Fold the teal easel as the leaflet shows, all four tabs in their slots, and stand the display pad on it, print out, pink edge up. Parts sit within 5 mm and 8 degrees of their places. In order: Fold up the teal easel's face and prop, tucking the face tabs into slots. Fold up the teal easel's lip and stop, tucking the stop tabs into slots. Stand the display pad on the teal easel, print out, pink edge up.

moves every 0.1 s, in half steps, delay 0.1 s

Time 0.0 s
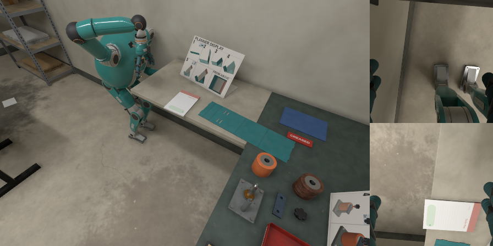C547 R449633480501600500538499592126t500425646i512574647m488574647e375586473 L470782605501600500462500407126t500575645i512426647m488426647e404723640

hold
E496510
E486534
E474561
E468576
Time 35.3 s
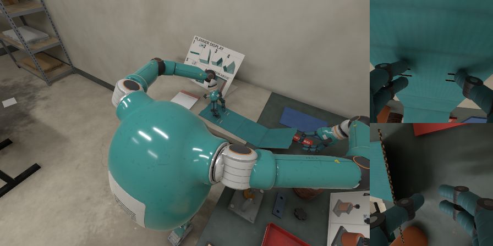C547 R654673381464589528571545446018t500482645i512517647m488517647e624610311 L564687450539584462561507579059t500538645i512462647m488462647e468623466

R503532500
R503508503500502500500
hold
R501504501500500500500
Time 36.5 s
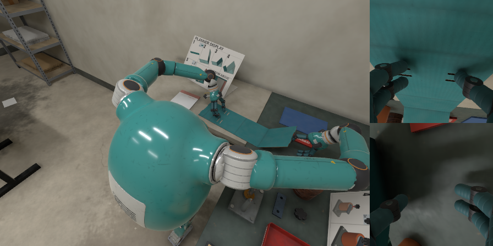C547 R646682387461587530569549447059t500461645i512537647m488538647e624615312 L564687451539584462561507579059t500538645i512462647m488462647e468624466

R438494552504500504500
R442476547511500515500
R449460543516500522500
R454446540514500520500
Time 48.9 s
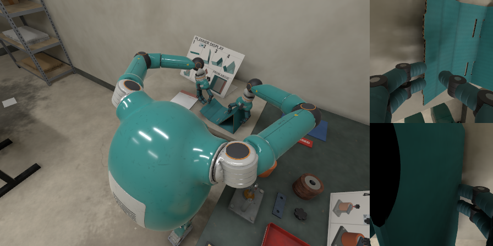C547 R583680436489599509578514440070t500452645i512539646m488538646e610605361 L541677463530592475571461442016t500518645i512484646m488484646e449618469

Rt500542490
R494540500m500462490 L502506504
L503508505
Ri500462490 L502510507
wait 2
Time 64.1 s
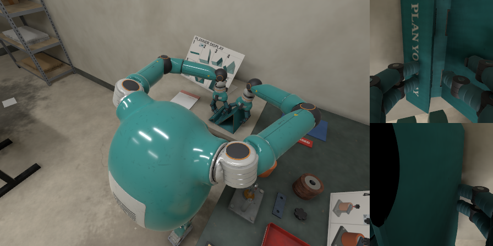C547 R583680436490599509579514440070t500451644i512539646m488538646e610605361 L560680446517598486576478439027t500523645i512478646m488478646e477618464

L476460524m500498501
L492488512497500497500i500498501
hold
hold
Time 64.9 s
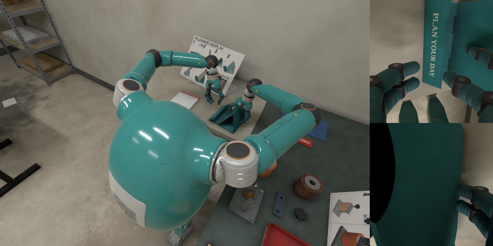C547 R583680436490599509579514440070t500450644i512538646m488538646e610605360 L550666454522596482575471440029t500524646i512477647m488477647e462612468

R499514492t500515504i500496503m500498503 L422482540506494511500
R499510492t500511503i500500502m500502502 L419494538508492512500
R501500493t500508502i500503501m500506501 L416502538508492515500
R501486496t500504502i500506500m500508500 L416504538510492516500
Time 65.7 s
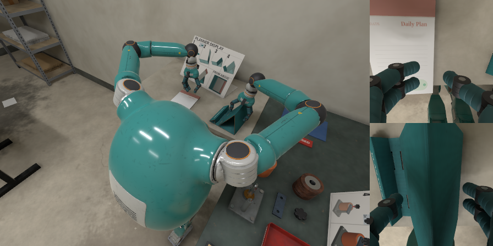C547 R584670435489599508579513440081t500452649i512550649m488552649e611600359 L515661472506600496584492447029t500524646i512477647m488477647e436603468

R508400485t500491497i500507498 L454552518505494510500
R516410466500500503500 L479556508
R527438436 L496548502
R537462413500500506500 L500536500
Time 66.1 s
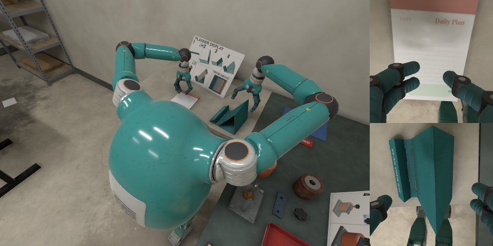C547 R586646430489599509578515440103t500439646i512559647m488559647e614588349 L504672476500600500587500450029t500524646i512477647m488477647e430605467

R539476401502502507500m500501500e535484394 L500522500
R541482400
R541484400502500504500
R541484400500500506500
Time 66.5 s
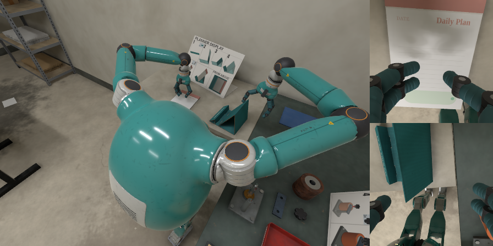C547 R593641411486598511577518439104t500439645i512560647m488560647e619585332 L504675476500600500587500450029t500524646i512477647m488477647e431606467

R541482400500500506500
R539482404500500506500
R533486417500500506500
R526488435
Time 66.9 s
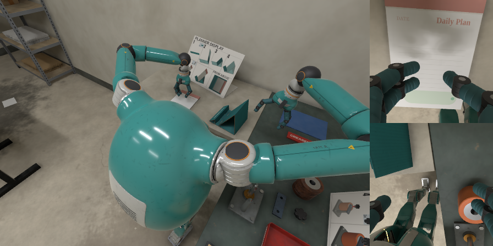C547 R603636387482598513577522440104t500439645i512560647m488560647e620585303 L504675476500600500587500450029t500524646i512477647m488477647e430607467

R520492453500500503500
R514496467
R507500483
hold
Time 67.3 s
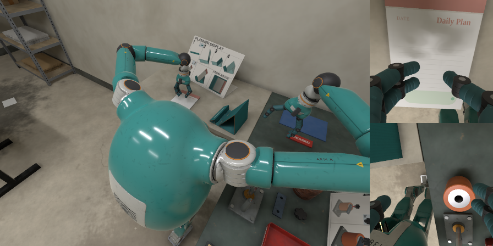C547 R606634378481597514576524440104t500439645i512560647m488560647e618585295 L504675476500600500587500450029t500524646i512477647m488477647e431607467

hold
hold
hold
hold
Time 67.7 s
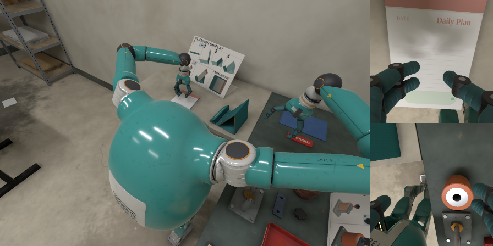C547 R606634378481597514576524440104t500439645i512560647m488560647e618585295 L504675476500600500587500450029t500524646i512477647m488477647e431607467

L500500497
L498498496
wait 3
Lt500502500i500498500m500498500
Lt500517503i500483503m500483503
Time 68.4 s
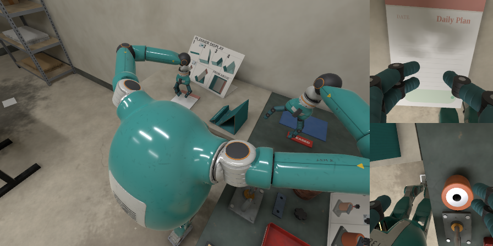C547 R606634378481597514576524440104t500439645i512560647m488560647e618585295 L504675476500600500587500450030t500524646i512477647m488477647e430606467

Lt500544500i500455500m500455500
Lt500563489i500441493m500434488
Lt500557480i500444483m500444483
Lt500538480i500459480m500460480
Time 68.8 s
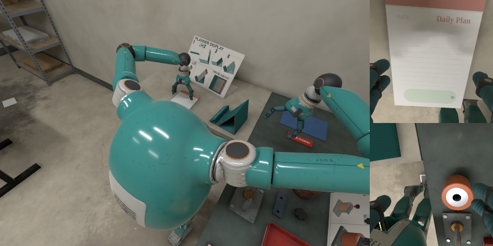C547 R606634378481597514576524440104t500439645i512560647m488560647e618585295 L504675476500600500587500450126t500574644i512429646m488426645e430606467

Lt500519487i500477485
Lt500509493
Lt500504496
L500502500t500494505i500513508m500513508
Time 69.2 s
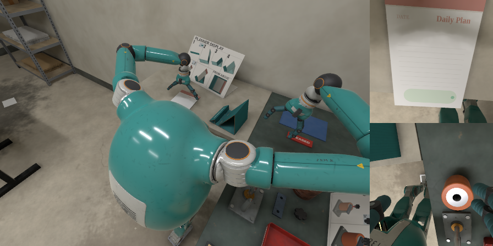C547 R606634378481597514576524440104t500439645i512560647m488560647e618585295 L504675476500600500587500450126t500601627i512399629m488398629e430606467

L501518499t500488510m500514509
L500540497500502500500t500489509
L498552496
L498554496500502500500
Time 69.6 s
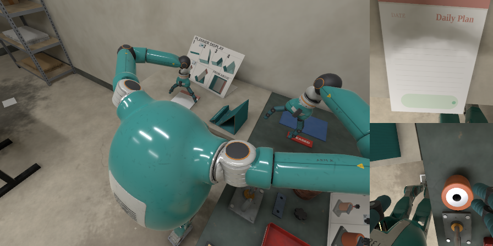C547 R606634378481597514576524440104t500439645i512560647m488560647e618585295 L504680475500600500586500449126t500591636i512411637m488411637e431608467

L500546497
L500538500
L500528500
L500520500
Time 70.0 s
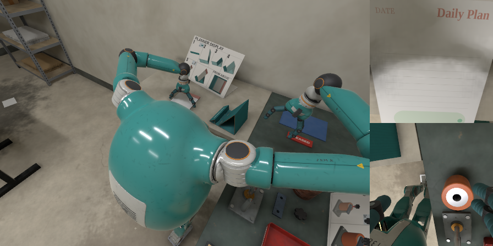C547 R606634378481597514576524440104t500439645i512560647m488560647e618585295 L504689475500600499586500449126t500589637i512412637m488412638e432613467

L500510500
hold
hold
R500500500 L500498500t500492505i500506504m500508505
L500494500t500488508i500511508m500512508
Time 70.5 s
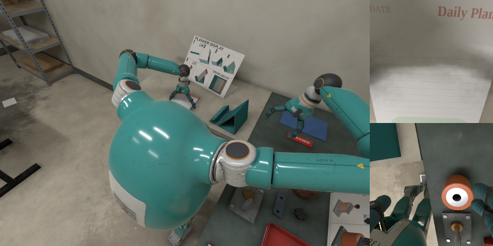C547 R606634378481597514576524440104t500439645i512560647m488560647e618585295 L504691475500600500586500449126t500589637i512412637m488412638e432614467

Lt500491505i500511507
Lt500495503i500505503m500506503
Lt500495502i500505502m500506502
L501502499t500483506i500514505m500515505
L501494499t500471509i500523508m500524508
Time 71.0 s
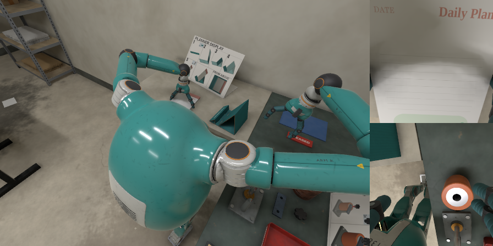C547 R606634378481597514576524440104t500439645i512560647m488560647e618585295 L504690475500600500586500449126t500582642i512418642m488419643e432614467

L500486500t500467509i500526508m500527508
L501474501
L501462501
L500456500e499474499
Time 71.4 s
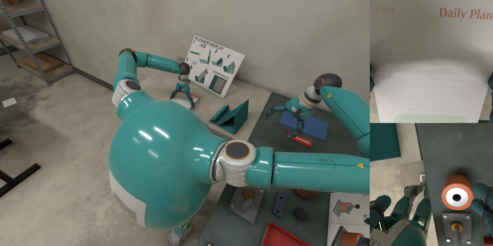C547 R606634378481597514576524440104t500439645i512560647m488560647e618585295 L504687475500600499586500449126t500580643i512420643m488421643e431613467

L500460500e499474499
L500476500
L500492500t500470508i500523507m500524508
Lt500472508i500521507m500522507
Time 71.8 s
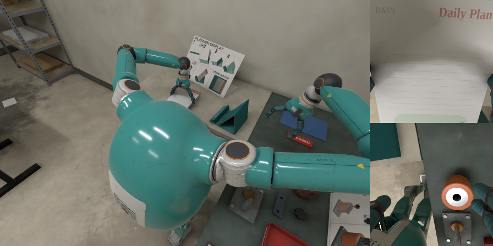C547 R606634378481597514576524440104t500439645i512560647m488560647e618585295 L504680475500600500586500449126t500580643i512420643m488420643e431608467

Lt500474508i500520507m500521507
L503496497500504500500t500476507i500519506m500520507
L515474489501522493500i500518506
L529450480502540486500t500477507m500519507
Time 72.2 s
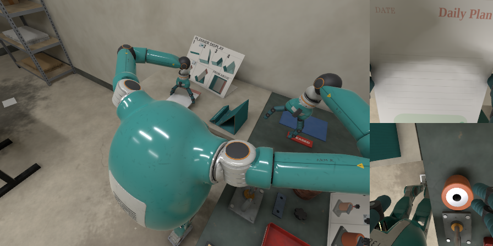C547 R606634378481597514576524440104t500439645i512560647m488560647e618585295 L504679475500600500585500448126t500580643i512420643m488420643e431608467

L534438477505548483500i500517506
L535438475503550481500
L537440474502550483500
L538442475502548483500
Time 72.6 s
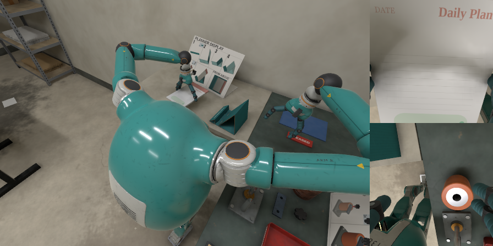C547 R606634378481597514576524440104t500439645i512560647m488560647e618585295 L511668470512599500563493423126t500580643i512420643m488420643e430604466

L542446476502548483500
L548452473503550481500
L562468469503550481500
L576482466502550483500
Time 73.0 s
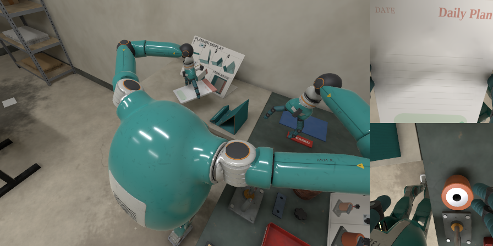C547 R606634378481597514576524440104t500439645i512560647m488560647e618585295 L521656464523597495530488405126t500580643i512420643m488420643e432602467

L588494463502550483500e566516513
L594500463503550481500e573518508
L595504462503548481500
L597500460503548481500
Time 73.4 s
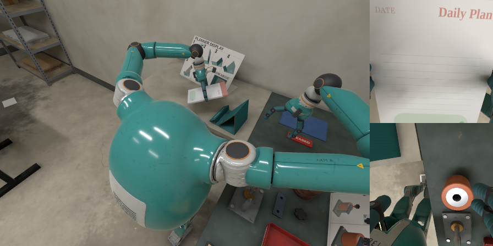C547 R607635378481597513576524440104t500439645i512560647m488560647e618585295 L539655456532594486491489401126t500580643i512420643m488420643e446606469

L595506459503550481500
L597502460502550480500
L601494456500544479500
L600488450497538476500
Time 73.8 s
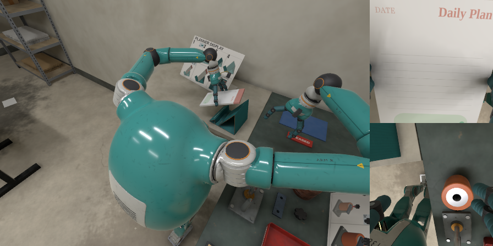C547 R606634378481597514576524440104t500439645i512560647m488560647e618585295 L560655448537589475454494411126t500580643i512420643m488420643e464612468

L583486451488524468500
L559490461476510463500
L527508481469502459500
L504526496468498458500
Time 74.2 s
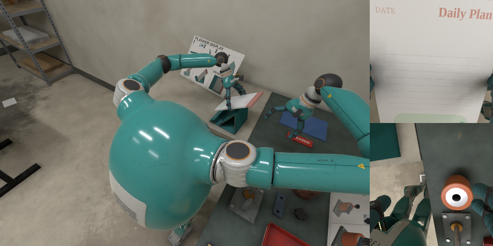C547 R607634377481597514576524440104t500439645i512560647m488560647e618585295 L579652436552574457437499423126t500580643i512420643m488420643e474625464

R500500500 L493534505472498465500
L492530506477498472500
L495524503484500478500
L496520502489500485500
